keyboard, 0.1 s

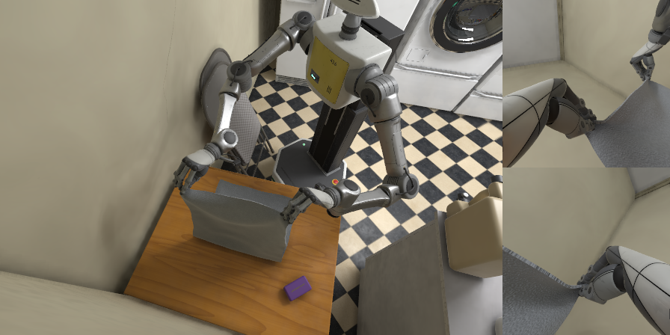R -235 732 364, -56 47 -68, -25 -88 -40, 0, tips 18 45 134, 26 57 137, 5 44 132, -11 51 132. L 94 731 272, -77 26 -58, 40 91 -13, 0, tips 17 -42 135, 26 -52 135, 8 -52 136, -11 -52 132. Camera 1889, -2 86 52, 100 2 0

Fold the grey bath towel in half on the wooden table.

-
